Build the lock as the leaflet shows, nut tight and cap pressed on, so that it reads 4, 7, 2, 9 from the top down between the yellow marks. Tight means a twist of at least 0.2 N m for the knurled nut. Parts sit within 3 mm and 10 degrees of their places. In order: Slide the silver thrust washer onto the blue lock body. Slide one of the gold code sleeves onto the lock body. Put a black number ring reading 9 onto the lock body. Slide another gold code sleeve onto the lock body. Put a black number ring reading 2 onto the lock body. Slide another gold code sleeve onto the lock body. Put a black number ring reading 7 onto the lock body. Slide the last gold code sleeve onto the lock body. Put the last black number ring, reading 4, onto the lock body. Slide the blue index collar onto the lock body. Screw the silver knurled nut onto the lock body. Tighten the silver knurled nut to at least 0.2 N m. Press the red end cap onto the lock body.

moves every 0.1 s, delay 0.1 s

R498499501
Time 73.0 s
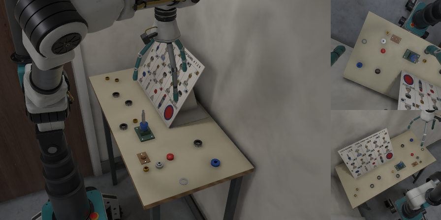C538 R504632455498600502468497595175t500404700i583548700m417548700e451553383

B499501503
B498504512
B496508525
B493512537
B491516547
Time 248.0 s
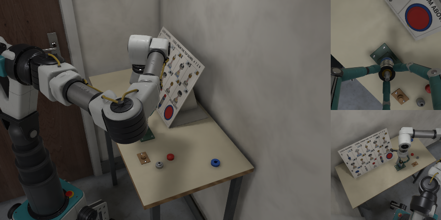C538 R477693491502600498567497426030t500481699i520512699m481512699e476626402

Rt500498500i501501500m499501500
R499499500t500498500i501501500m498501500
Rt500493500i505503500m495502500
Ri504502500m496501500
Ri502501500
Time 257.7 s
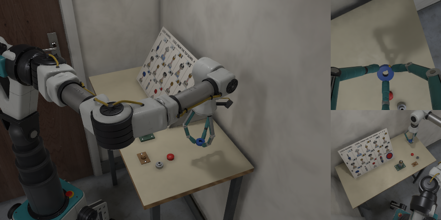C538 R533697461499600497443497418028t500479698i517510699m482510699e469624396

R479490512500523500500
R479490512501524500500
R479491511500524500500
R479490511500524500500
R478490512500523501500m513491495
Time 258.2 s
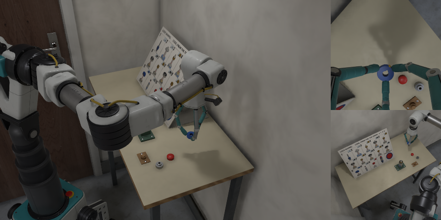C538 R525694466499600498418498442028t500479698i517510699m482510699e467624395

R478491513501523501500e499501499
R478491513501523500500
R478490512500524500500
R478490511500524500500
R479490511500523501500
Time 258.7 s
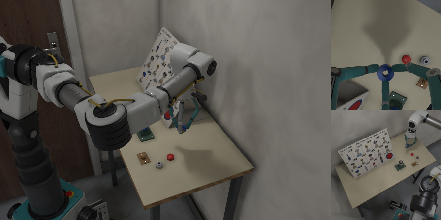C538 R517690471498600499403498474028t500479698i517510699m482510699e466623394

R480490511500523501500e500501500
R480490512500523500500
R479490513500524500500
R478489512500524500500
R478490512500523501500
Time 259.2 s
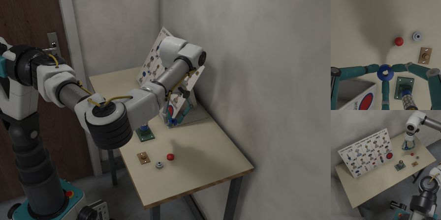C538 R509686476498600499400498508028t500479698i517510699m482510699e467623395

R479490511501523500500
R479491512501523500500e502501501
R479492512500524500500t500510498i488493496m514490495
R479493512500524501500i488492496
R478494513500523501500i487492496m515490494
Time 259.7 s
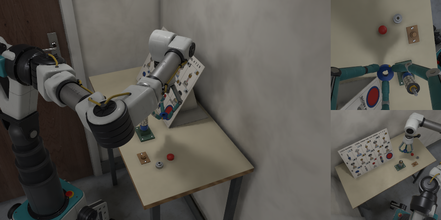C538 R502683479498600501408498539028t500479699i517510699m482510699e468622396

R477494512500523501500t499511497
R477495512500523500500
R477497513501524500500e504502504
R478498513501524500500t499512496
R477498513501524500500i486492495m516490494
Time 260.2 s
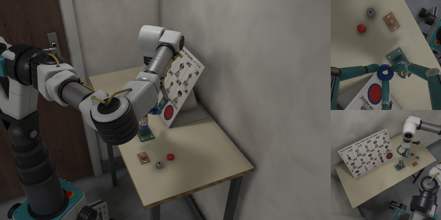C538 R493682484498600502427497568028t500479699i517509699m482509698e470622398

R477499512500523501500
R477499512500523501500t499512497i485492495m516488494
R480501511500521501500
R484502509501519500500m517488494
R489504505500514500500t499513496i484491494
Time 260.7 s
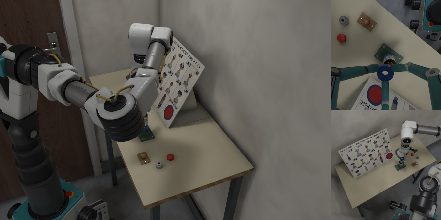C538 R484682488498600503453497588027t500479699i516509699m482509699e473622401

R494504502500510500500t499514496m518488493
hold
R499501500
hold
hold
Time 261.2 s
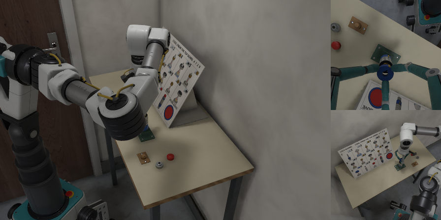C538 R482684489498600503463497593027t500479698i516509699m482509699e474622402

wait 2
R498499500500501500500
R498500501
R498501501
R498503501
R498504501499501499500
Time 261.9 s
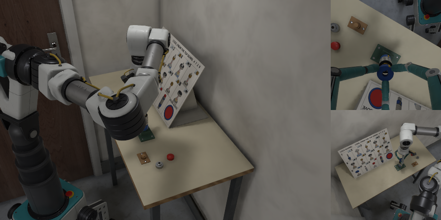C538 R482685489498600503464497593027t500479698i516509699m482509699e474622402

R498504501
R498504501
R498504500500500500500
R498503500
R498503500
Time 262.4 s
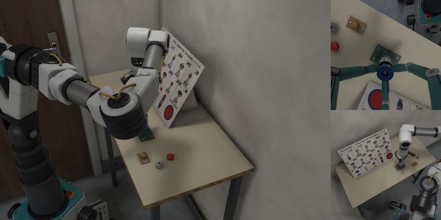C538 R482687489499600502465498594027t500479698i516509699m482509699e475622402

R498503500
R499502500
R499501500
hold
Rt499514496i485491495
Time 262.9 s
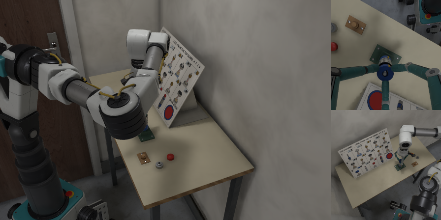C538 R482688489499600502465498594027t500479698i516509699m482509699e475622402

hold
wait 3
R498500500
R499501499
R499502499
R499502500
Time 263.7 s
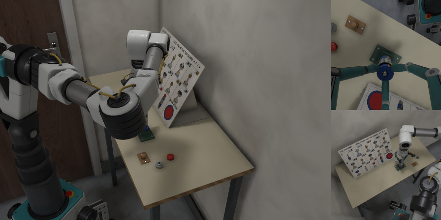C538 R482689489499600502465498594027t500479698i516509699m482509699e474621402

R499502500
R498502500
hold
R498501500e497503497
hold
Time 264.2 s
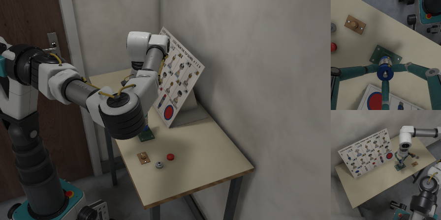C538 R482690489499600502465498594027t500479698i516509699m482510699e474621402

R499501500
hold
hold
hold
hold
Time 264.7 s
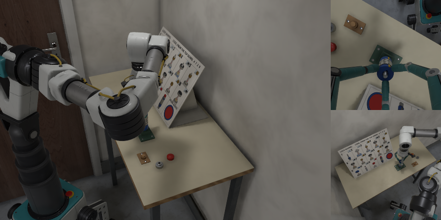C538 R482691489499600502465498594027t500479698i516509699m482510699e474622402

hold
R499500500
hold
hold
R498500500
Rt499514496i486492495m519487493
hold
R499499500
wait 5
Rt499508498i492495498m510493497
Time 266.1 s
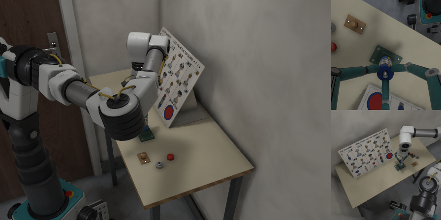C538 R482691489499600502465498594025t500480698i516509699m483509699e474622402

Rt500501500i499499500m502499500
Rt500499500i501500500m499500500
Rt500498500i501501500m499500500
Rt500498500i501501500m498501500
Rt500498500i502501500m498501500
Rt500495500i506504500m495503500
Ri506504500m495503500
Rt500497501
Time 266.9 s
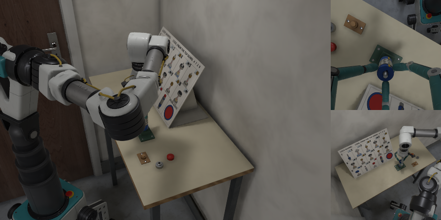C538 R482691489499600502465498594039t500473698i522513699m477512699e474622402

Rt500499501
Rt500499501m499501501
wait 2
R498492500
R499484499
R501476494500498500500
R503474486500494500500
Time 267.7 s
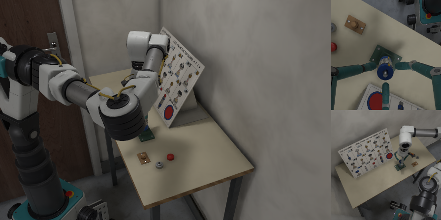C538 R482689489499600502465498594043t500472700i524514699m475514700e474622402

R506480476500488500500
R509489468500483500500
R511497465500479500500e465498472
R512502464500478500500
R512506464499478500500
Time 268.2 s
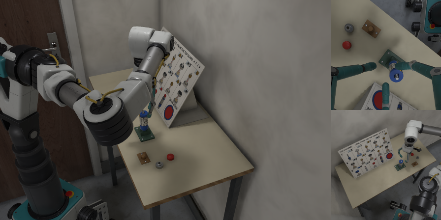C538 R486682480498600502449497586043t500472700i524514699m475514700e465620394

R512509464499478500500
R511512464499477500500
R511513465500477499500t500501499m502499499e468506482
R511514465500477499500t500501500m501500500
R511514466500478499500m501500500
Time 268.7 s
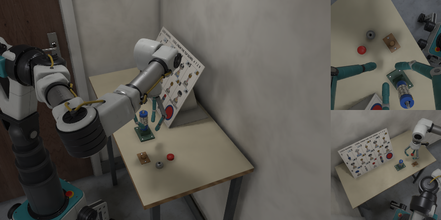C538 R492687465497600501423497564043t500472699i524514699m476514700e451621385

R512515465499478500500
R511516466499478500500e477508490
R510519468500478500500
R508524472500479499500
R506531480500485500500
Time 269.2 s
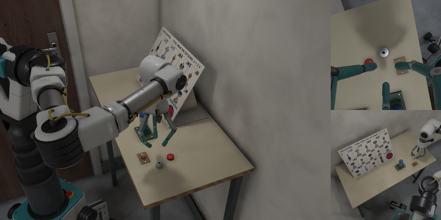C538 R497694451497600500407497536042t500473700i524514699m476514700e440624380

R504535490e497509498
R502531497
R500522500
R499512501
hold
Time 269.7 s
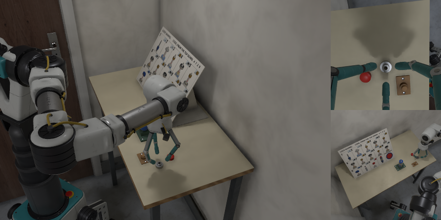C538 R499707446497600500403497524042t500473700i524514699m476514700e438627378

hold
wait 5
R500499501
hold
hold
R499499501
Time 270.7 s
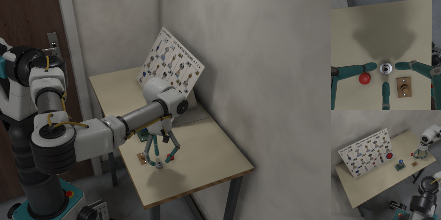C538 R499709447497600500403497524042t500473700i524514699m476514700e438627379

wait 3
R499501500
R498503500
R498505500
R498505500499500499500
R499506501
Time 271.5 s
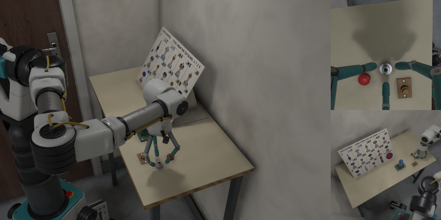C538 R499710447497600500403497524042t500473700i524514699m476514700e438627378

R499506501
R500506501
R499506500
R499506500e502506500
R499505500
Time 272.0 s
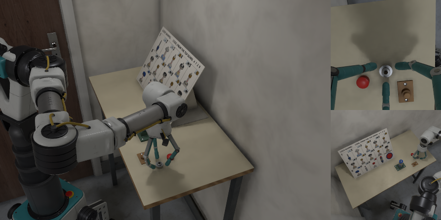C538 R499713446498600499403498524042t500473700i524514699m476514700e438627379

R499504501
R499503500
hold
R499501500
hold
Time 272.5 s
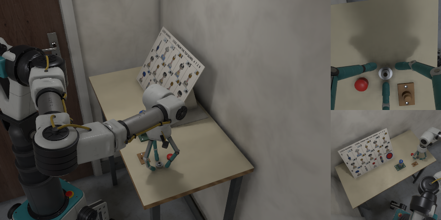C538 R499715446498600499403498524042t500473700i524514699m476514700e438628378

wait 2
Rt500501500m501499500
Rt500505500i496498501m505497500
Rt500505500
Rt500505500i496498500m505497500
Rt500505500i495497500m505497500
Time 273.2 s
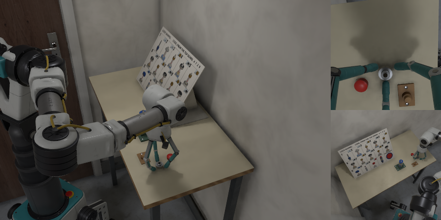C538 R499715446498600499403498524034t500477700i521512700m480511700e438628378

Rt500505500i495497500m505497500
Rt500505500i495497500m505497500
Rt500500499i495497500m500500499
Rt500503499i497498499m504498499
Rt500509497i490494496m511493496
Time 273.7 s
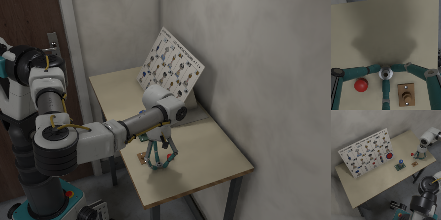C538 R499715446498600499403498524024t500481700i516509700m484510700e438628378

Rt500513496i487492494m516490494
hold
Rt500511497i487492495
hold
hold
